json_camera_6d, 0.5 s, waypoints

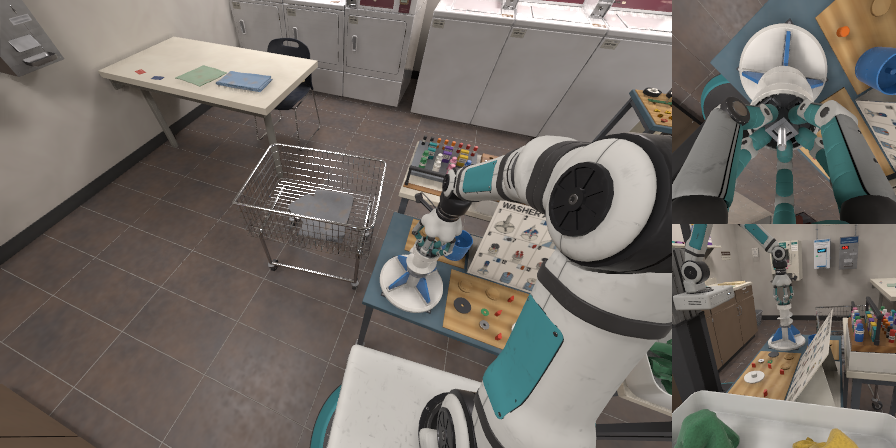R 282 64 798, -1 60 80, 91 33 -24, 28, tips 0 -24 147, 20 -7 147, 12 17 146, -12 17 146, -21 -7 146. Base. Camera 1644, 0 -62 -79
{"arm": {"position": [0.282, 0.064, 0.798], "rotation": [0.408, -0.725, 0.555, 0.913, 0.331, -0.239], "gripper": 0.028, "thumb": [0.000, -0.024, 0.147], "index": [0.020, -0.007, 0.147], "middle": [0.012, 0.017, 0.146], "ring": [-0.012, 0.017, 0.146], "little": [-0.021, -0.007, 0.146]}, "base": [0.000, 0.000, 0.000]}

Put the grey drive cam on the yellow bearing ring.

{"arm": {"position": [0.282, 0.057, 0.790], "rotation": [0.409, -0.725, 0.554, 0.913, 0.331, -0.239], "gripper": 0.041, "thumb": [0.000, -0.027, 0.147], "index": [0.026, -0.008, 0.147], "middle": [0.017, 0.023, 0.147], "ring": [-0.017, 0.023, 0.146], "little": [-0.025, -0.009, 0.146]}, "base": [0.000, 0.000, 0.000]}
